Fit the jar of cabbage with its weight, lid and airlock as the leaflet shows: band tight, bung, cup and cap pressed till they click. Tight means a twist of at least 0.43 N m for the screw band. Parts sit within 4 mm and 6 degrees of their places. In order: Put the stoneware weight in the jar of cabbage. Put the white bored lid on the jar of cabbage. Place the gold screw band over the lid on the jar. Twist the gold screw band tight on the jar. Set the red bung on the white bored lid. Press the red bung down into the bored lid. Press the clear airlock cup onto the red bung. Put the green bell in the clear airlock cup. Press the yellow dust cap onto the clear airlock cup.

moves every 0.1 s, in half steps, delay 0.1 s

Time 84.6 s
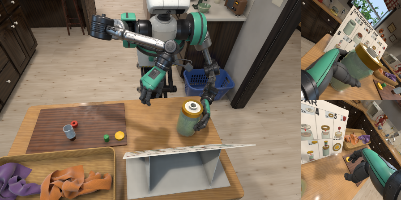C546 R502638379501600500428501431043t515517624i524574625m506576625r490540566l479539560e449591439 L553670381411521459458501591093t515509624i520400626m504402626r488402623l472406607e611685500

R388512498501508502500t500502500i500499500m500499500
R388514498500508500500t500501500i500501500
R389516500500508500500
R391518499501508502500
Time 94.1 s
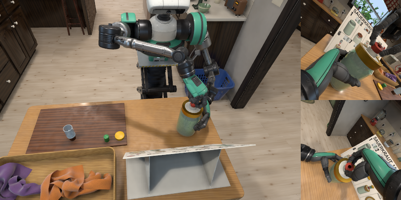C546 R551643381501600499573498431022t518526624i524563625m506564623r490543556l478542551e457599434 L553670381411521459458501591093t515508624i520399625m504401626r487402623l472406607e611685500

R493506494t501534487
R493504494t500517495i499492497m500493497
R496502495t500499500i500499500m500499500
R497502497t500499500i500501500m500501500 Lt500473503m500516499
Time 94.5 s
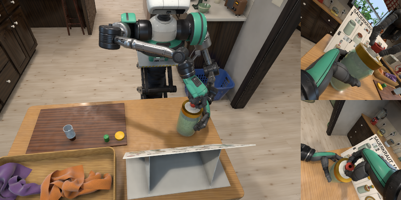C546 R551642381500600499573499431023t518527624i524563625m506565624r490543556l478542551e457599434 L553670381411521459458501591093t515508624i521399626m504401626r487402623l472406607e611685500

R497502497t499498500i499501500m500501500
Rt499498500i499502500m500502500
Rt499497500i500502500m500503500
Rt498494500i500507500m500507501r500500503l500499503
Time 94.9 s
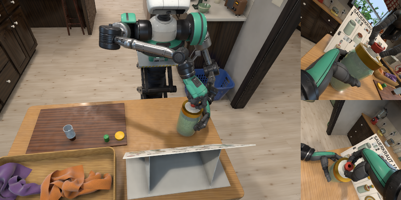C546 R551642380500600500572500431028t518523625i524566625m506566624r490543556l478542551e457599434 L553670381411521459458501591093t515508624i521399626m504401626r487402623l472406607e611685501

Rt498496500i499508500r500500504
Rt498498500i499506500r500499504l501497504
R501498502499500503500t498501500i499501500r500497504l501499504
R504496505489500511500i500499500r500497504l500500503
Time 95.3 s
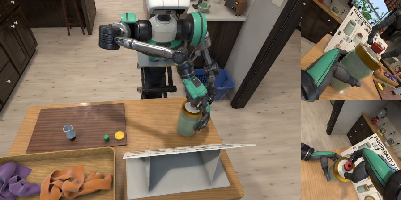C546 R551642380500600500572500431040t516519625i524574626m506573625r490543560l478540554e457599434 L553670381411521459458501591093t515508624i521399626m504401626r487402623l472406607e611685501

R507494506482500519500r500499504l500500503
R508492509477500523500r500500502
R508494509479500522500t500504500i500496500m500497500r500500503l501499502
R505498507487500514500t500506500i500495500m500495500r500500502
